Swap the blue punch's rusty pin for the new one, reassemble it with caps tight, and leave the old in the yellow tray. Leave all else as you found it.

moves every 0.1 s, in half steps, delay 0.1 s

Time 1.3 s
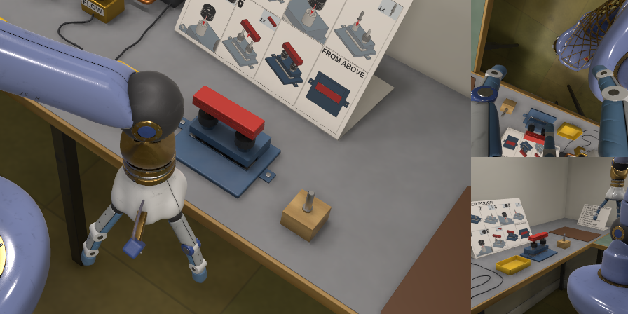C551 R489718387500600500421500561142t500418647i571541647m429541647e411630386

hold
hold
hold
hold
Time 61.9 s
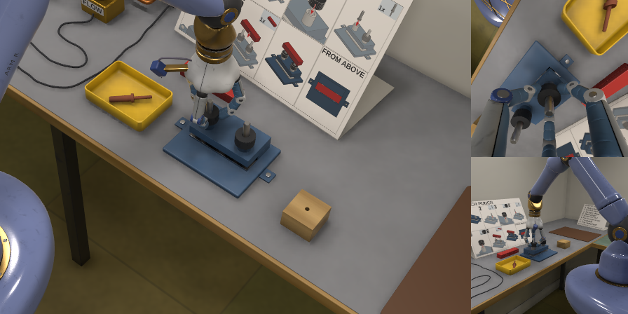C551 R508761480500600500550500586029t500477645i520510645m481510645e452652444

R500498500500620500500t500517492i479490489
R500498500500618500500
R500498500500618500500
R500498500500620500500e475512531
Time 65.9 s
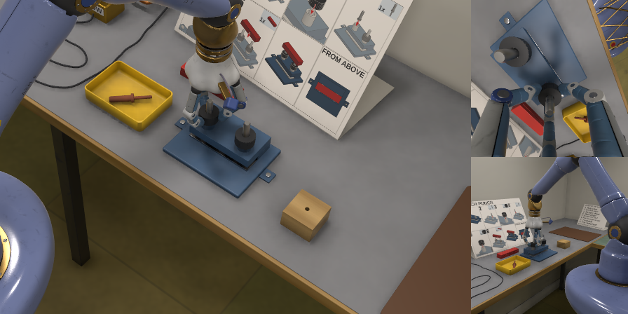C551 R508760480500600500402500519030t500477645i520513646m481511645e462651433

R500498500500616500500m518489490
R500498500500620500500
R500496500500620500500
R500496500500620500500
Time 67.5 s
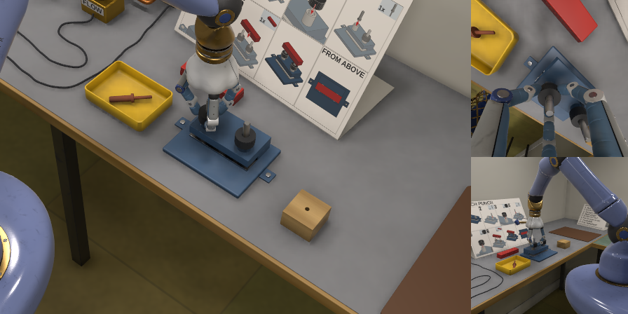C551 R508761480500600500586500449029t500477645i519512645m480510645e444656454

R502498501500618500500e475522531
R502496501498620499500t500512495i485490492m515492493
R502496501498620499500t500504499i495496498m505497498
R502498501499602497500t500499500i501500500m499500500
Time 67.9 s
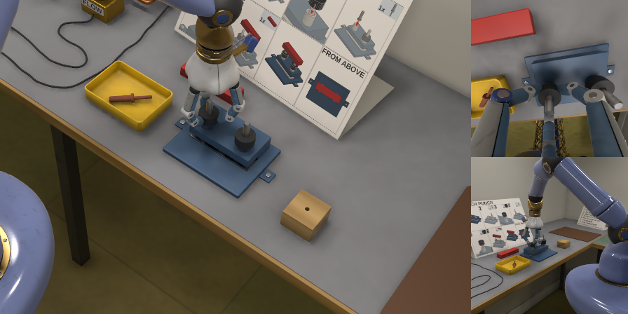C551 R508761480499600500514500401029t500477645i519512646m480510645e439660460

R502498501501518498500t500498500i501500500m499500500
R502498501500430500500t500498500i501500500m499500500
R501500498500390500500t500497500i501500499m499500499
R501500498500382500500t500497500i502501499m499502499
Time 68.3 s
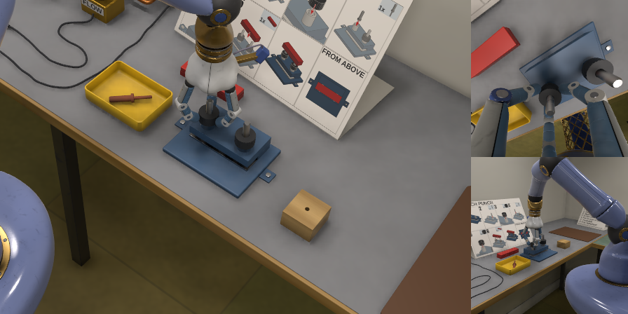C551 R508760481500600500497500400034t500476645i521514646m477511646e438661461

R501500498500380500500t500498500e520482477
R500500500500380500500i502501500
R500500500500380500500m499501500
R501498498500380500500t500498501i503501501m498502501
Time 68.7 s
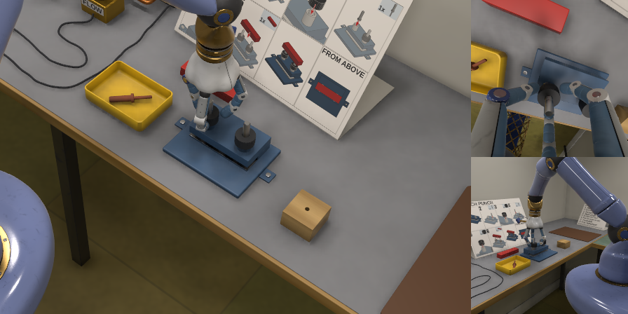C551 R508761481500600500576500435038t500473645i523514645m476513645e442656456

R499498497500380500500
R498498499500380500500t500497501m498502501
R500498500500380500500
R502498501500382500500i501500500
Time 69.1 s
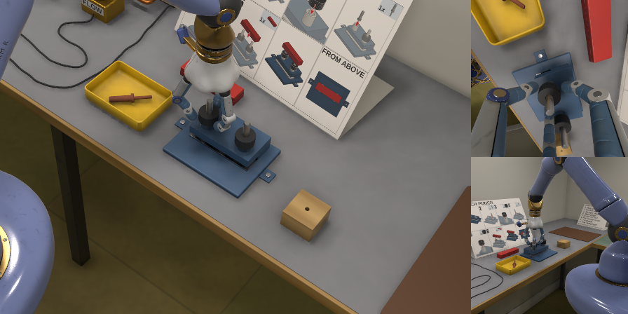C551 R508760480501600500598499520043t500471646i526515646m474514646e447653449

R500498500499382502500t500499500
R500498500499382502500e519496479
R500500500500380500500
R500502500500382500500
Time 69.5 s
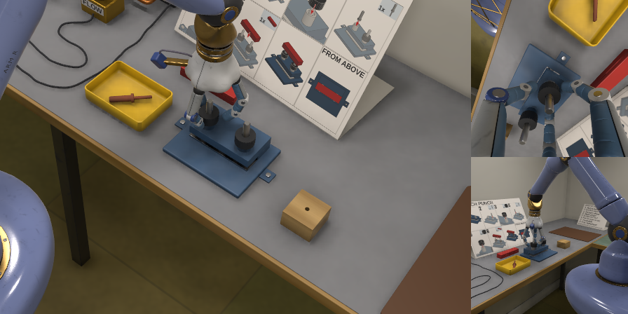C551 R508760480500600500546500589045t500469646i526515646m474515646e452651444

R500500500500382500500
R502500501500380500500
R500500500500380500500
R499498497500380500500t500502500i498499500m502499500
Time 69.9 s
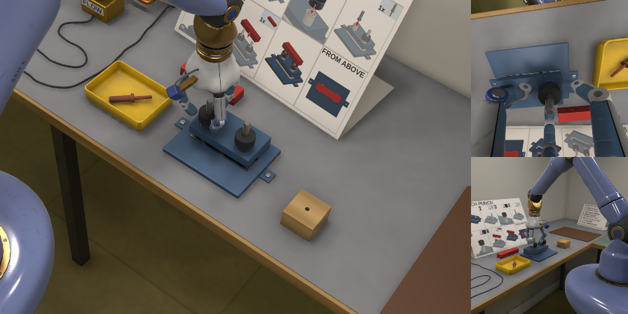C551 R508760480500600500460500591045t500469646i526515646m474515646e457651438

R498498499500382500500t500508500i493496500m507496500
R500500500500390500500t500507500i495497500m505497500e515502484
R502500501500432500500t500505499i493496498m507496498
R500500500500476500500t500511495i485491493m514492493
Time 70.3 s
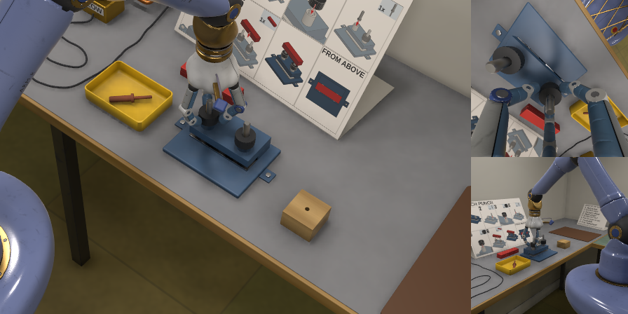C551 R509760480500600500404500528035t500475646i522513647m478513646e461650433

R500500500500496500500t500515493i479487489m520489489
Rt500511495i484490492m515492493
R500498500500508500500t500510496
R501498498500550500500
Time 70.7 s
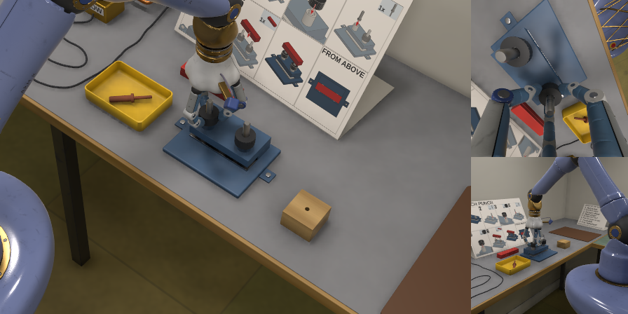C551 R508760480500600500401500517030t500478645i520513646m481511645e461651433

R501500498500596500500
R500500500500616500500t500511496i483490492m515491493
R500500500500620500500t500513495i481489490m517490491
R498500499500620500500t500515493i478488488m519489489
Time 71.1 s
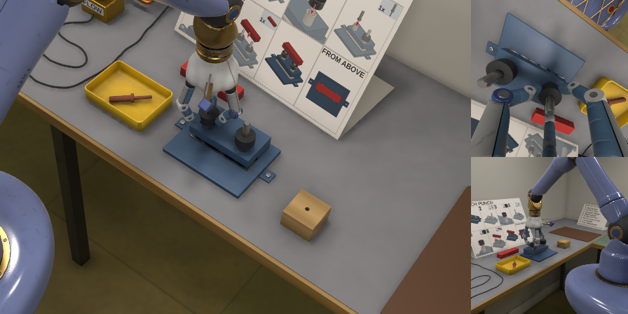C551 R508761480500600500427500569030t500478645i521512646m481511645e459651436

R498500499500618500500t500516492i477488487m520488488
R500500500500618500500m520488489
R499500502500620500500
R500500500500620500500e476506530
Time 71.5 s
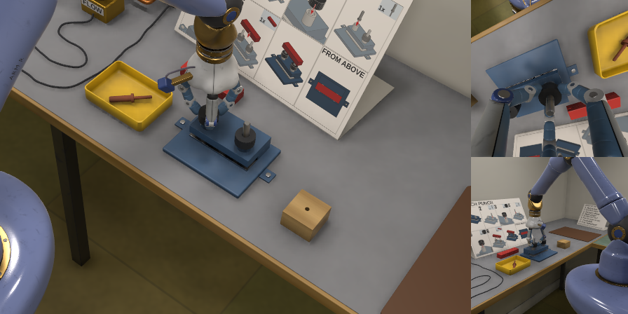C551 R508761480500600500508500600029t500478645i520512646m481511645e454651441

R500500500500620500500
R502500501500620500500
R502500501500618500500
R501498503500618500500
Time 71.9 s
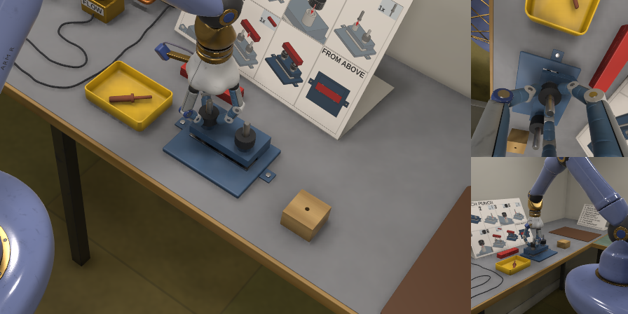C551 R508761480500600500583500555029t500477645i520511645m481510645e450652447

R501498503501620498500
R502498501499620497500
R502498501500618500500i479489488e475518531
R502498501500620500500
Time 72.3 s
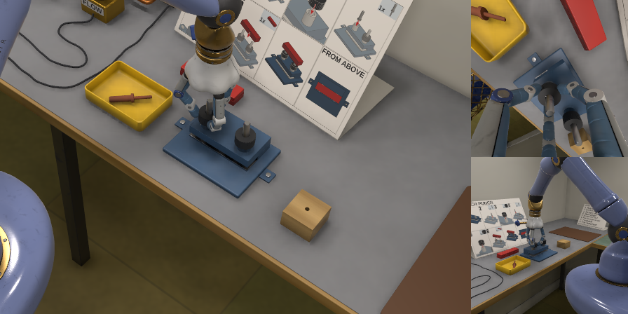C551 R508761480500600500595500470029t500477645i520511645m481510645e445655452

R502498501500620500500
R502498501498620499500
R502500501498618499500t500512495i484491492m517492492
R502500501499618497500t500504499i494497498m506497498
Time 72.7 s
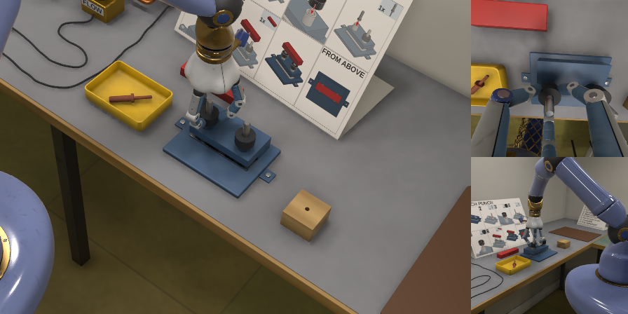C551 R508761480499600500536500407029t500477645i519512645m480510645e440659459

R503498499501604498500t500499500i501500500m499500500
R503498499500520500500t500498500i501500500m499500500
R503500499500432500500t500498500i501500500m499500500e510490488
R501500498500390500500t500497500i502500500m499500500
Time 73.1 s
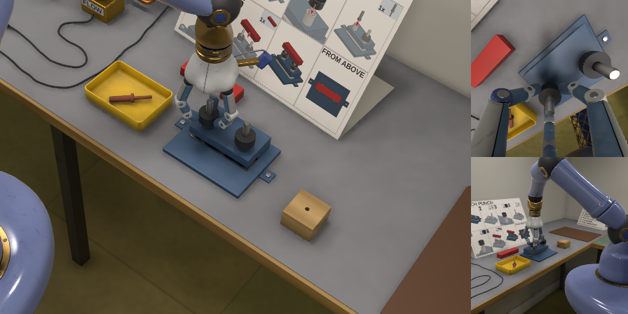C551 R508760480500600500478500402033t500476645i521513646m478511646e437662462

R500500500500380500500t500496500i503501499m499502499
R500500500500380500500t500498500m499503499
R500500500500380500500i502501500
R500498500500382500500m499502500
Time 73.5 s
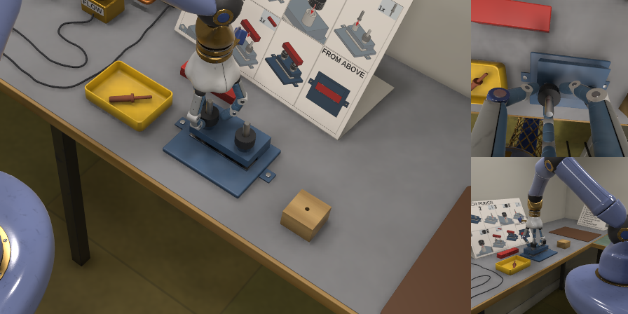C551 R508761481500600500560500420039t500472646i523514645m476512646e441658457

R500498500500380500500t500498501i502501501m498502501
R498500499500380500500t500497501e520486477
R501500498500380500500i502501501
R501500498500382500500
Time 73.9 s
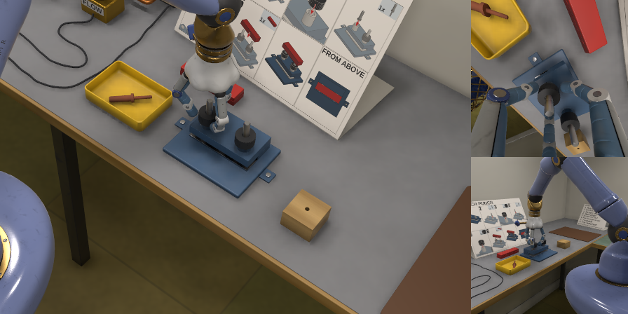C551 R508761480500600500600499497042t500471646i525515646m474514646e446654451

R501500498500382500500t500499500m499501500
R500500500499382502500
R499498502499382502500
R499498502500382500500
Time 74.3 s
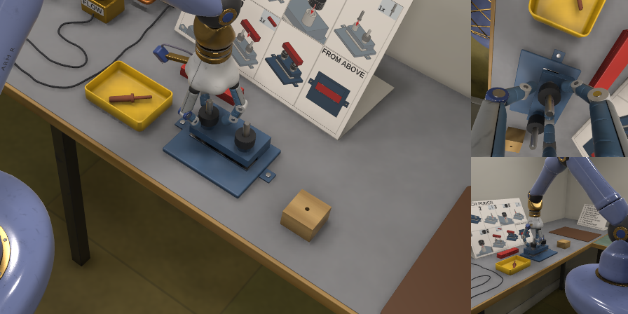C551 R508761480501600500565500576045t500469646i526515647m474515646e451652445

R500500500500380500500
R501500498500380500500e519500479
R503500499500382500500
R500498500499382502500
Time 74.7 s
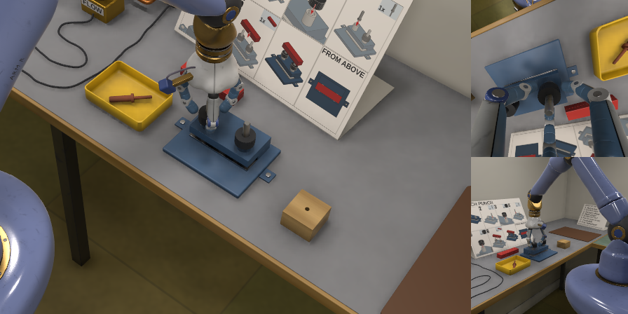C551 R508761480501600500481500598045t500469646i526515647m473516646e455651440

R500498500499380502500
R501500498500380500500
R501500498502382501500t500502500i497498500m502499500
R500500500500382500500t500508500i492496500m507496500
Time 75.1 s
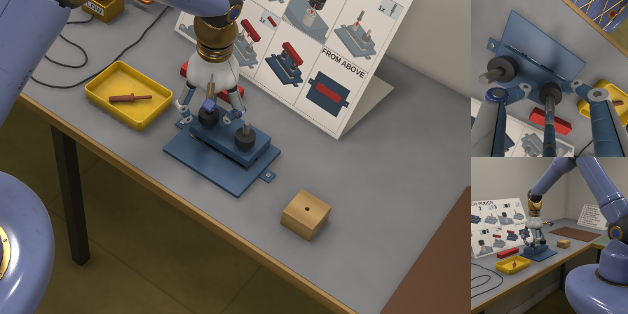C551 R509761480500600500411500546045t500469646i526515647m473516646e460651435

R500500500500390500500t500511500i491495500m510494500
R498500499500430500500t500502499i496498498m503498499
Rt500504497i491494495m508495496
R500500500t500510494i483489490m516492491
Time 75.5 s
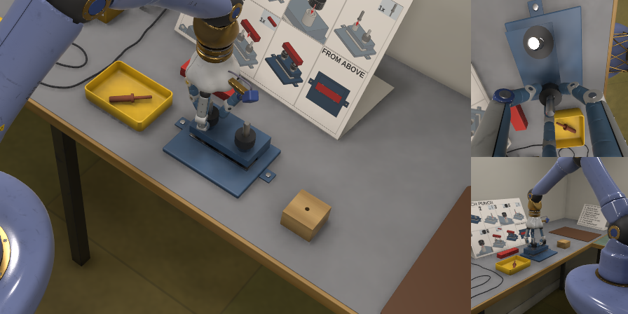C551 R509761480500600500403500474032t500477647i521513647m478512647e464651430

R502498501500500500500t500510496i485490492m515493493
Rt500509496i484490491m516493492
Rt500510496i483489491m517492492
R500498500500508500500t500512495i479487488m520490489
R500498500500546500500t500513494i479486487m521489488
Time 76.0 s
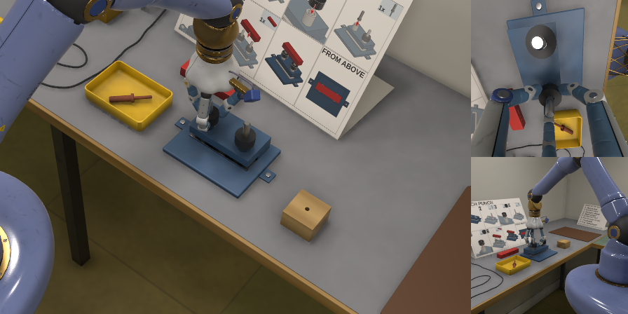C551 R509761480500600500404500473030t500478644i519513646m479511645e465651430

R500498500500588500500i479487487e479494522
R500498500501608498500m520489489
R500498500501610498500i478488487
R500498500500610500500
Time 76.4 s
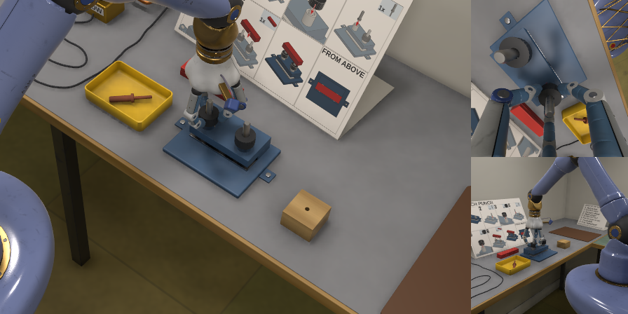C551 R508761480500600500404500527029t500478644i520511645m480511645e461651434

R500498500500610500500
R499498502500610500500
R499498502500610500500
R499498502500610500500i478490488m519490490
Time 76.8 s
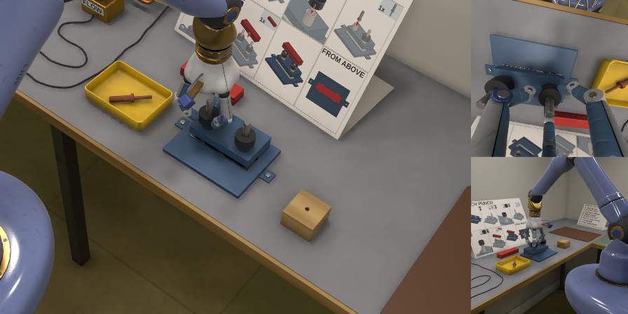C551 R508761480500600500454500589029t500478645i520511645m480510645e457651438

R499498502500608500500
R501498503500608500500
R501498503500610500500e477506528
R499498502501610498500
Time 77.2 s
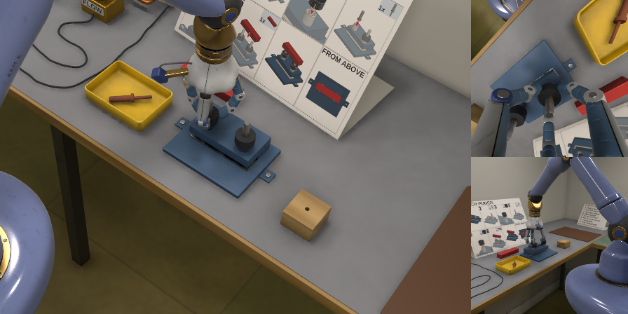C551 R508761480500600500534500594029t500478645i519511645m480510645e453651443

R500498500501610498500
R502498501500610500500
R502498501500610500500
R502498501500610500500
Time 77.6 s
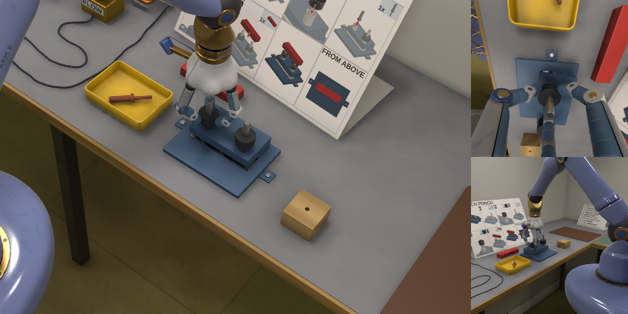C551 R508761480500600500592500539029t500478645i519512645m479510645e448653448

R502498501500606500500
R502498501500580500500
R499498502501554498500
R499498502499542497500e486508515
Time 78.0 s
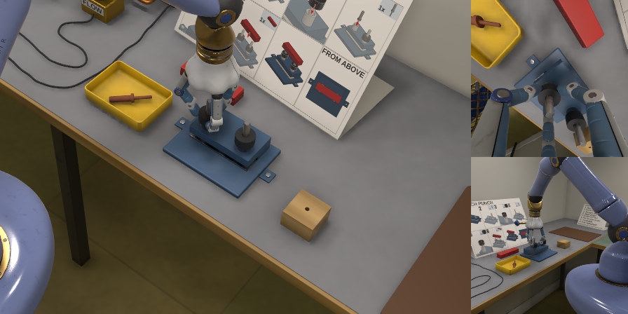C551 R508761481499600500594501467029t500478645i518512645m479510645e445655453

R502498501500540500500
R502498501500538500500
R502498501500538500500
R502498501500540500500
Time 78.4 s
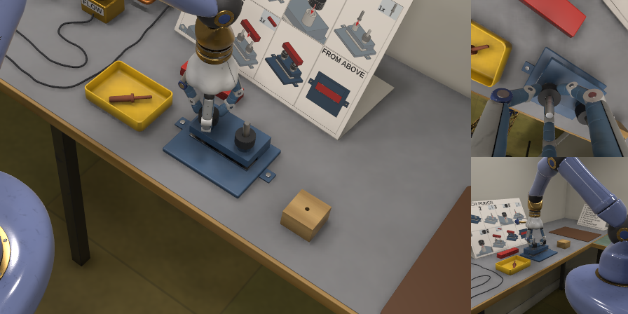C551 R508761480500600500580500440029t500478645i519511645m480511645e443656455

R502498501500538500500i478492488m519488489
R502498501500528500500
R502498501500520500500i476493488m518486489
R502498501500516500500
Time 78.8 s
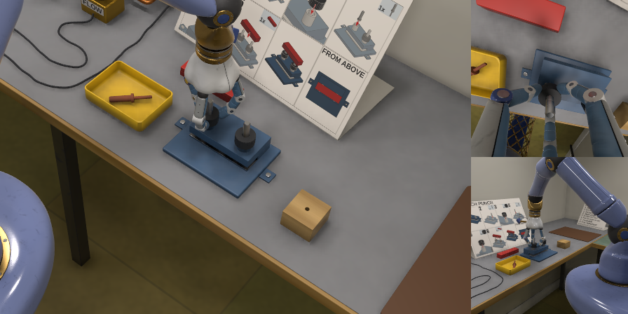C551 R508761481499600500562500422029t500478645i520510645m481513645e442658457

R502498501498514499500
R502498501498514499500i476494488m517485489
R502498501501514498500
R502498501501514498500
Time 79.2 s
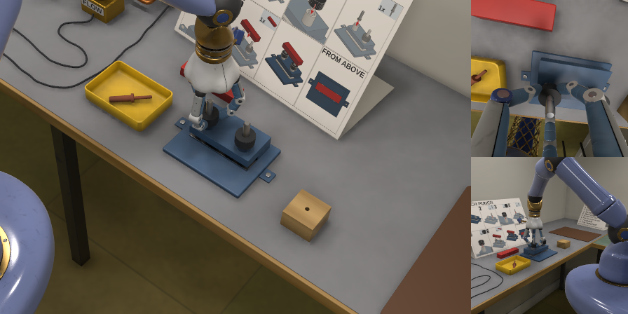C551 R508761481500600499553500415029t500478645i520510645m481513645e441658458

R500500500500498500500i475495488m516483489
hold
Ri474496488m516481489
hold
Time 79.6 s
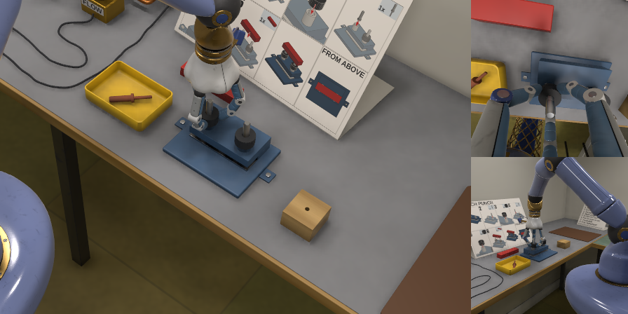C551 R508761481500600500552500415030t500478645i520510645m480513645e441658457

hold
R500500500500510500500
R501500498500518500500i474497488m516481489
R501500498500514500500
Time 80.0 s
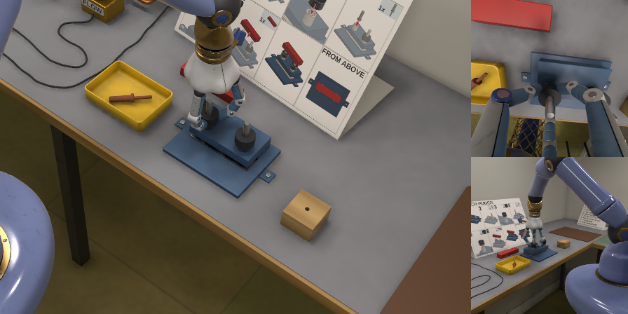C551 R508761481500600500549500413030t500478645i520510645m480513645e441658458

Ri473499488m515480489
R500500500500504500500
Rm515478488
Rt500511495i480496491m514486492
Rt500504499i493500498m504494498
R498498499t500499500i501500500m500500501
R498496499t500499500i501502500m499500500
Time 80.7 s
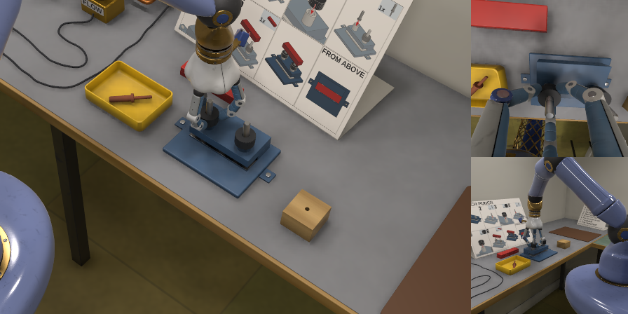C551 R508761481500600500546500411031t500477645i521509646m480514646e441658458

R499492497t500498500i501502500m498500500
R501478498500498500500t500498500i501502500
R500460500500490500500m498500500
R498442506500458500500t500492500i507505500m493503500
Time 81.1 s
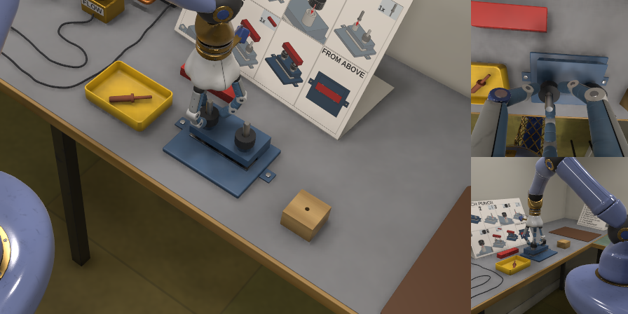C551 R508758480500600500547500412036t500474645i523511646m478514646e440657457

R499434516499422502500t500497500i503504500m496501500
R502448530497402501500t500492501i507506501m492503501
R505470544498398499500t500497501i503503501m496501501
R506502561500398500500t500493501i506504501m494503501
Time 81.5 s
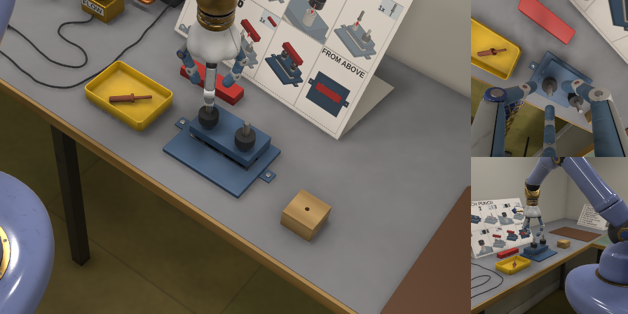C551 R508746485500600499588499453049t500467646i528516646m472517646e440652452

R509526575500398500500t500497500i503502500m498501500
R507542585502400501500t500495500i505503500m496503500e533550533
R505550589502400501500t500498500i502501500m498501500
R503556583500402500500t500496500i503502500m496502500
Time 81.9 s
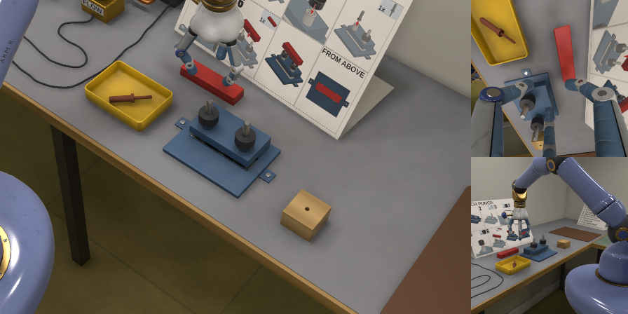C551 R509752502500600499596500527060t500462646i533519647m468519647e447659456

R505560573503408499500
R505558551503430499500i502502500
R503550528503456499500
R502532511503478499500
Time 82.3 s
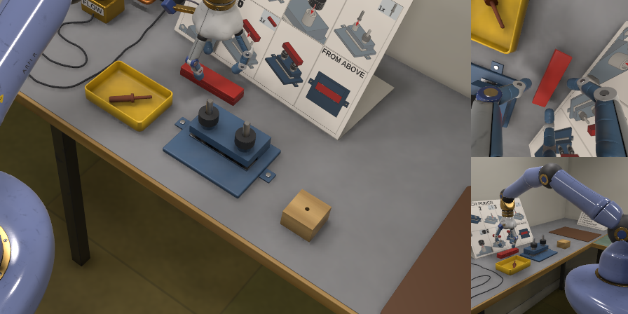C551 R510764515501600499564500576065t500459646i535520647m465520647e454672462

R501514503
R498504499500500500500
hold
R500500500
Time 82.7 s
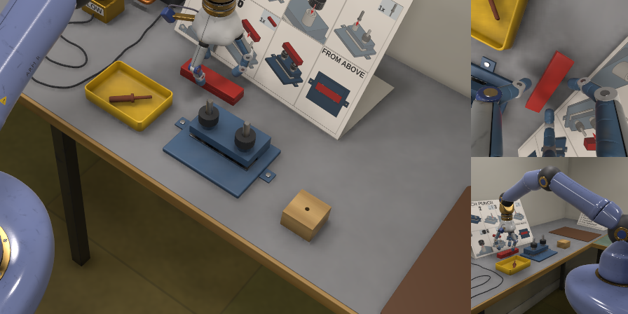C551 R510767516501600500560500580066t500459646i535521647m465520647e455675463

hold
R500502500t500502500i498498500m503499500
R503510502i497498499m504498499
R506520502t500506499i492495498m508495498
R504528500t500504500i497498500m502498500
R500528500i497498500m503498500
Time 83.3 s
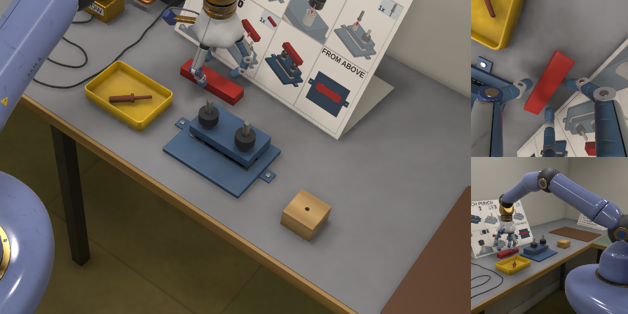C551 R511770516501600500560500580059t500461646i532519646m468518646e456677464

R498520499i500500501m500500501
R498508499t500504501i497498501m504498501
R500502500i497498500
Rt500505500i496498500m504498500
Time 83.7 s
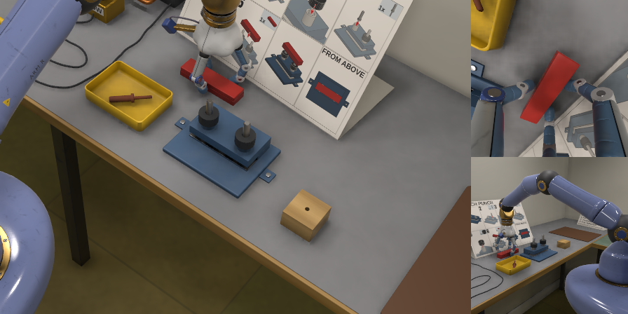C551 R510774516501600500560500580053t500465646i530517646m471517647e457679464

Rt500502499i498499499m502499499
Rt500505499i495497499m506497498
Rt500508498i491495497m510494497
Rt500509497i490494496m511493496
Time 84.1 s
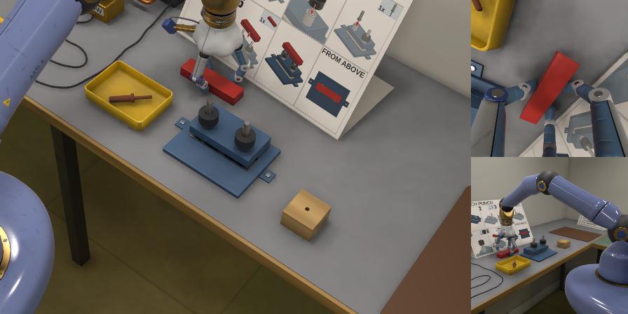C551 R511774516501600500560500580045t500468647i526515646m475515646e457679464

R501496498t500509497m508493497
R501482498t500511497i493493498m507493497
R502464497i495493499m505493498
R504442483m505492498
